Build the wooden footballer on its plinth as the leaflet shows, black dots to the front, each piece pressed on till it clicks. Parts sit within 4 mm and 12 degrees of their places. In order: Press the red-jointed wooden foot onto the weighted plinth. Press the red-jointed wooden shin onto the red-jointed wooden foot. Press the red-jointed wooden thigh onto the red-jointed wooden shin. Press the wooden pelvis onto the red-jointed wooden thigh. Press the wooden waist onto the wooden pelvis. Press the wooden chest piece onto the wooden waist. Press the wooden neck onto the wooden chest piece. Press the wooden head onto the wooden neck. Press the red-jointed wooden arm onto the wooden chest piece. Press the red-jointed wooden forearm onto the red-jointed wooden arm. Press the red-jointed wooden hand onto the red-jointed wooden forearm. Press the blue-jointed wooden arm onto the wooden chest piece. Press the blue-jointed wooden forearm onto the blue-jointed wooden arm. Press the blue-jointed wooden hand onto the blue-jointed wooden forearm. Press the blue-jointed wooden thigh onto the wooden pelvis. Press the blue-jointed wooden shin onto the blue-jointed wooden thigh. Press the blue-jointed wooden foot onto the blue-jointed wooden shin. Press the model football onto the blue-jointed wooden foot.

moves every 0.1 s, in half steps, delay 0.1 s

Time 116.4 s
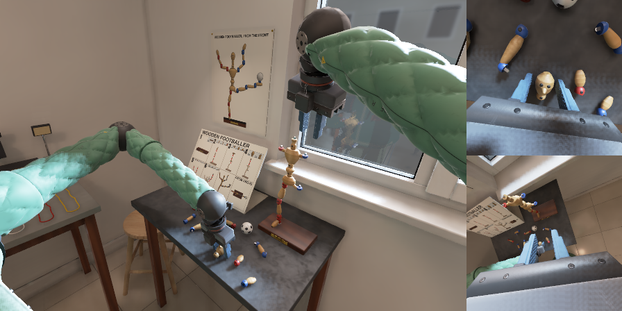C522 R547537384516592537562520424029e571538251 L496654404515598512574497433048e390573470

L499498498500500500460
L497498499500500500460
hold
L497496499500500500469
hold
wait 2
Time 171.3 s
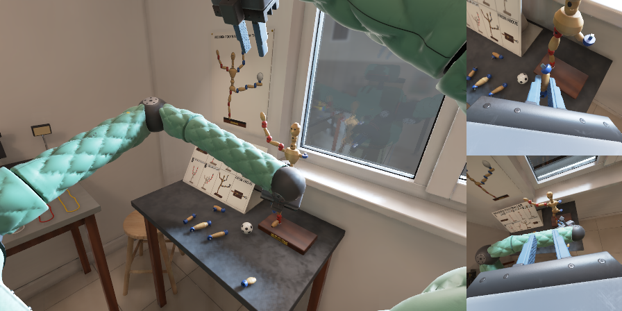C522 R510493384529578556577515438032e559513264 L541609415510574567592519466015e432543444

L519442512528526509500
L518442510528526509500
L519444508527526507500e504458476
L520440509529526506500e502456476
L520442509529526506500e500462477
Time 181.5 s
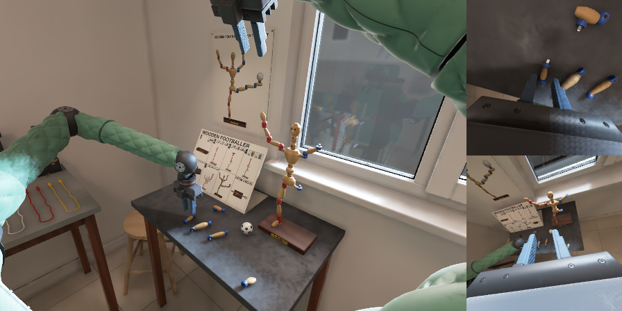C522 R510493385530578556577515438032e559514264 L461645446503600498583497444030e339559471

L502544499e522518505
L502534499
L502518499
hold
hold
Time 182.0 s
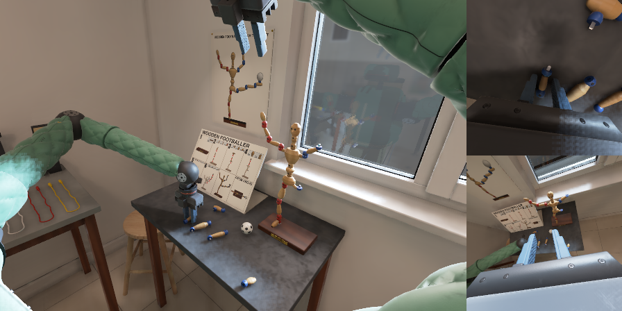C522 R510493385530578555577515438032e559514264 L461655446502600497583497444030e342563472

L499498498500498500471
hold
hold
hold
hold
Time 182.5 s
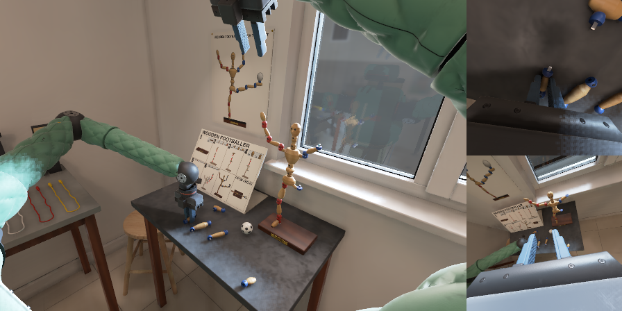C522 R510493385530578555577515438032e559514264 L461655446502600497584497445013e342563472

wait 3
L501492497
L502484496
L505466497503500498500
L511448498506500494500
L526430496512500488500e511472496
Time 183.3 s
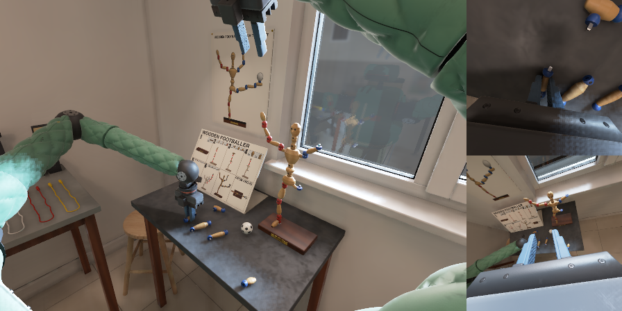C522 R510493385530578555577515438032e559514264 L462652446503600498584497445013e341562472

L543420490519500484500e523462496
L558410488523500479500e532456495
L566408486523498477500
L571410483525498476500
L576410483525500476500
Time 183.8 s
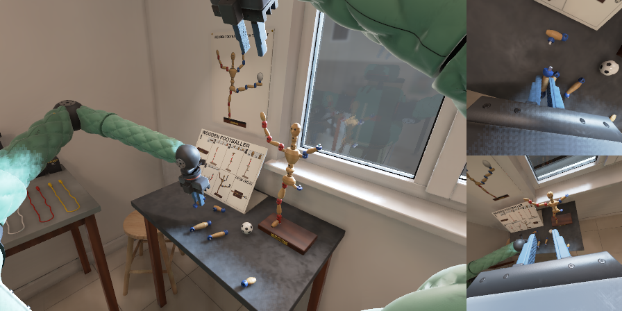C522 R510493385530578556577515438032e559514264 L474631444518597514583492445013e345552470

L579410480525500476500e562458491
L581410479525498476500e566454489
L579410476525498476500e566456486
L576412475525500476500e565458484
L578414474525500476500
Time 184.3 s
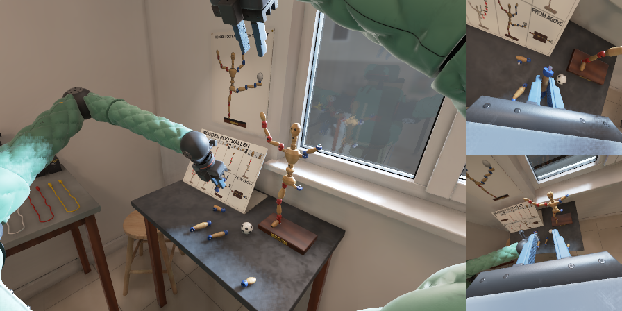C522 R510493385530578555577515438032e559514264 L496606439539585535581486443013e360539467

L582414474525500476500
L584416473525498476500e582466477
L584416473525498476500e580462473
L580418473523500477500e577468473
L577418473523500477500e576472471
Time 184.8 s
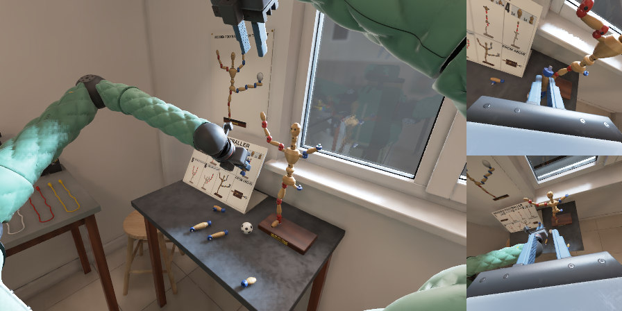C522 R510493385530578555577515438032e559514264 L518583432555564553578482441013e378527460

L577418473526500477500e576474468
L581416472525500476500e581476463
L586418472525498476500e582480462
L587420474525498476500e583482460
L589424477525500476500e583488460
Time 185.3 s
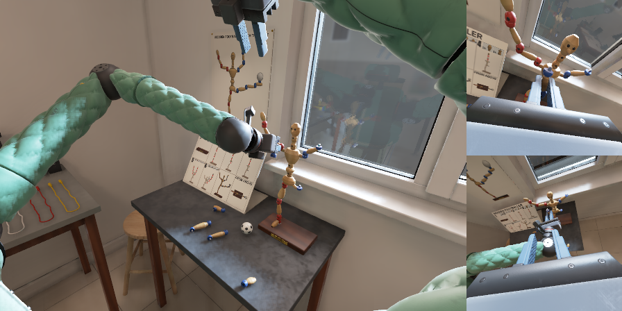C522 R510493384530578556577515438032e559514264 L540561424566538565575479437013e398518450

L587430483525500476500e581494461
L584446492523500477500e581504463
L578464498523500479500e575514469
L558488507517500483500e560524480
L537506511512500488500
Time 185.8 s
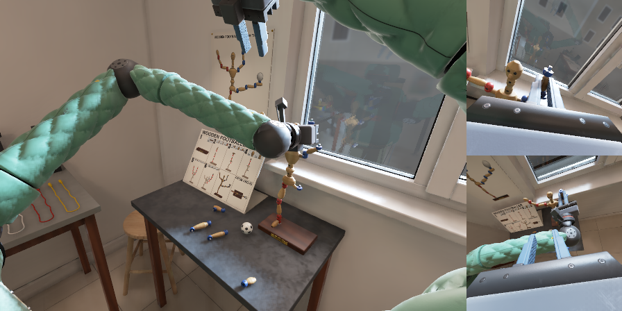C522 R510493384529578556577515438032e559513264 L564545419570509571570478433013e418515439

L517510509506500494500
L503506505
L498504501
hold
hold
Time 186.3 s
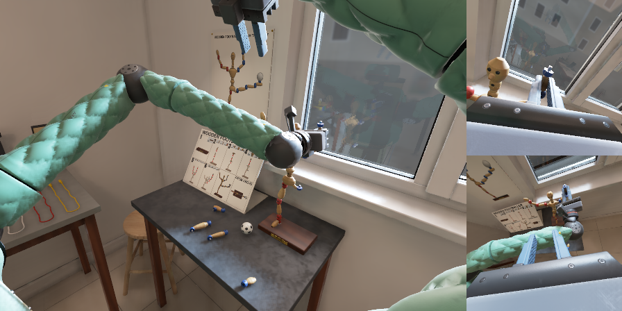C522 R510493384530578556577515438032e559513264 L570547421571501571569477431013e423518437

hold
hold
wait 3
L496496500
L494496501
L494496501
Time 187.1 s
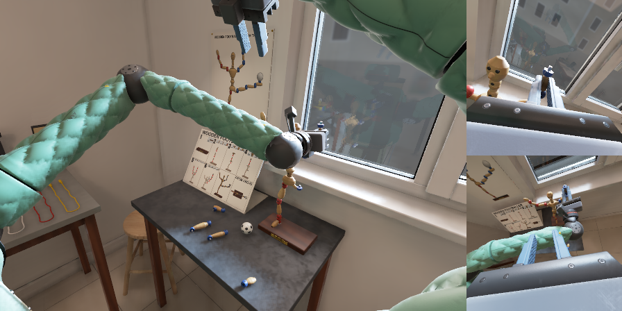C522 R510493384529578556577515438032e559513264 L570548421571501571569478431013e423518437

hold
L496496500
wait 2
L497500499502500499500
L497502499503500498500
L497506499
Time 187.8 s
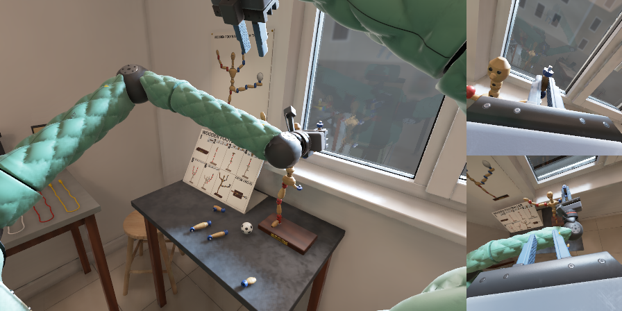C522 R510493384529578556577515438032e559513264 L570548421571501571569478431013e423518438

L497506499
L497504499
L497504499
hold
hold
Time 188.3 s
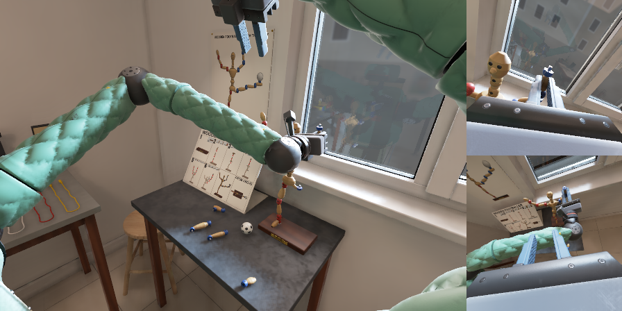C522 R510493384529578556577515438032e559513264 L570550421571499571569478431013e424520438

hold
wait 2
L497498499
L497502499e511506496
L497504499
L496502498
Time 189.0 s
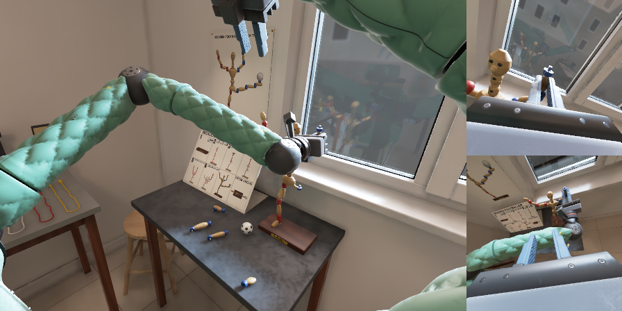C522 R510493384529578556577515438032e559514264 L570551421571499571569478431013e424520438

L497504499
L497506502
hold
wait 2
L498502501
L497500499498498501514
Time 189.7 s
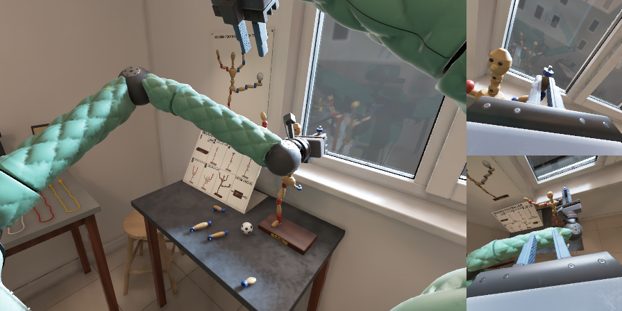C522 R510493384530578556577515438032e559514264 L570551420571499571569478431013e424520438

L496498500498498501513
hold
hold
hold
L491496493
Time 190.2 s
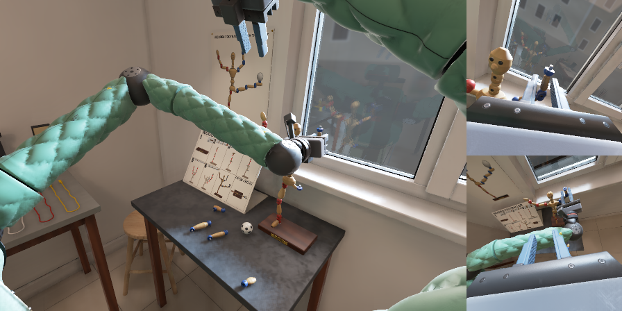C522 R510493385529578556577515438032e559514264 L570552421570500571570478432026e424520438

L488498488
L479502480498502501500
L471506471498502504500e498500501
L468518466493504511500e498498501
L470534462488506519510e497506507
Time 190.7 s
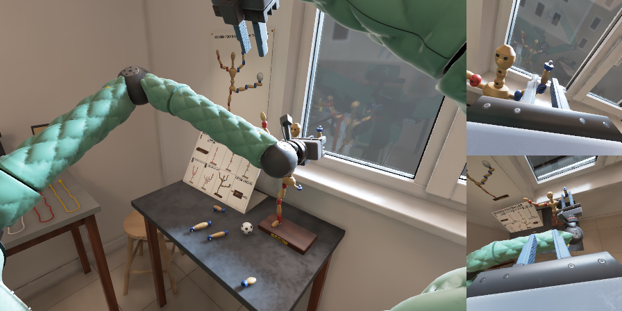C522 R510493385529578556577515438032e559514264 L566553416571501571569478431026e423519438

L471552464482506525500e497514511
L472564468481508530500e497520514
L473568470479510531500e496522516
L470574469479510531500e499526517
L467574468479510531500e500526516
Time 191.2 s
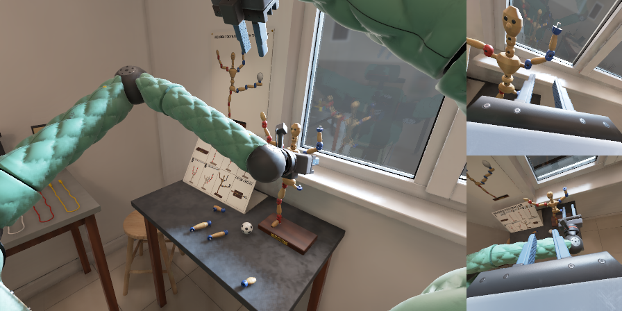C522 R510493384529578556577515438032e559514264 L559568407572529563569484429036e420520441

L467572468477508532500e500528516
L468570470477508532500e502530515
L466572471480510533500e503532517
L465572469480510533500e506534517
L465570469479510531500e508536516
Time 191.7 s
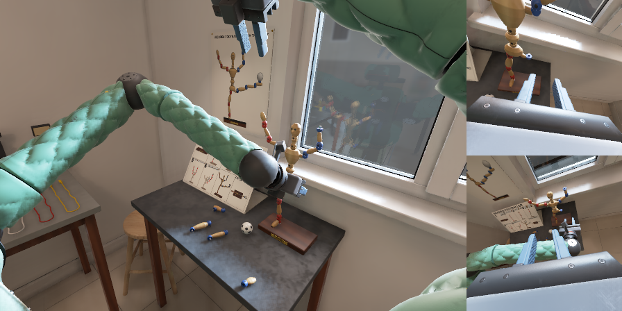C522 R510493384529578556577515438032e559514264 L551589399563560549566491425036e419525444

L463572469477510532500e509540515
L462568467477510532500e508540514
L460566468479508531500
L458564469479508531500
L458562469478510534500
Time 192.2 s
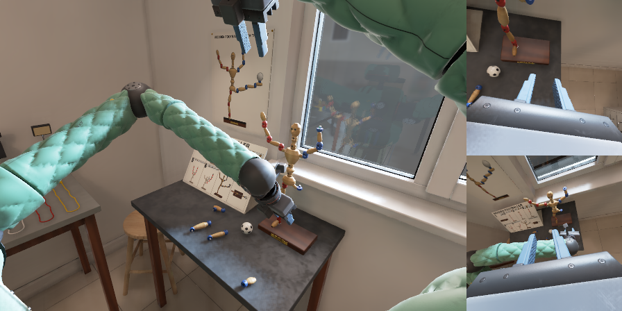C522 R510493384529578556577515438032e559514264 L542609391545584530561496421036e420533448

L456562470478510534500e514548512
L456560470479510531500e513550513
L456554470479510531500e514552512
L454554469479510531500e516558511
L456552470479508531500e519556508
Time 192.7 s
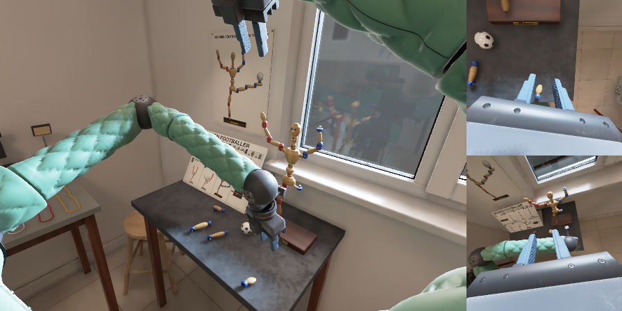C522 R510493384529578556577515438032e559513264 L531627382518598509554498416036e422544451

L460550473481508530500
L467542476481508527500
L474534483487506522500
L482526490490504515500
L487516494493502509500
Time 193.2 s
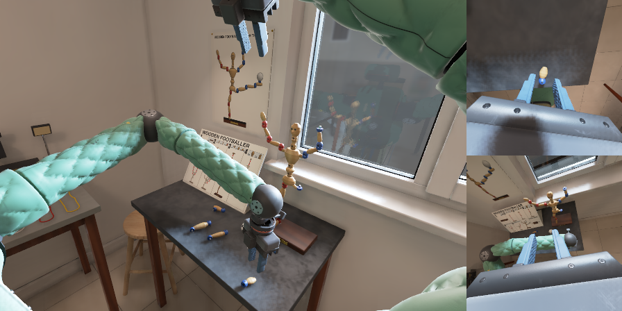C522 R510493384529578556577515438032e559513264 L521640376492599493549498413036e426557453

L491510496
hold
hold
hold
hold
hold
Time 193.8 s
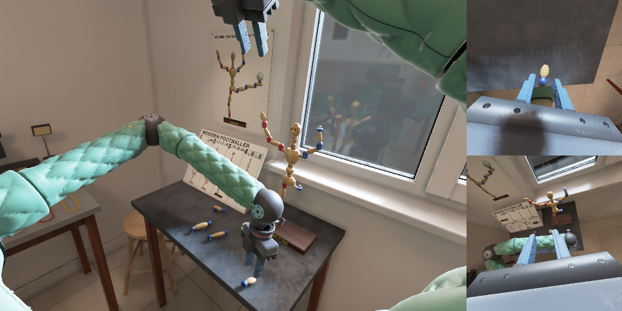C522 R510493384529578556577515438032e559513264 L520644375488599490548497412036e427560453

hold
L497512499
L495528499499500503500
L492542498e512526497
L493546497
L493532497
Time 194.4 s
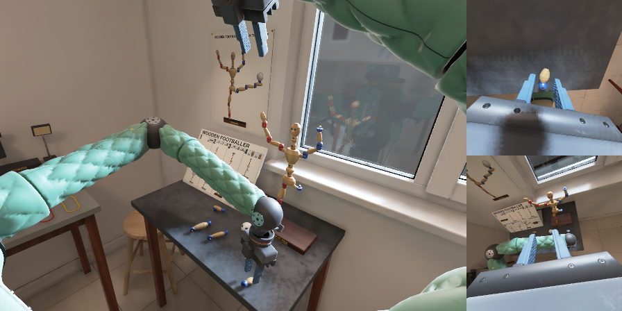C522 R510493384529578556577515438032e559514264 L519650375487599490548497412036e428562453

L496516498
L497506499
L497502499
hold
L497498499500500500464
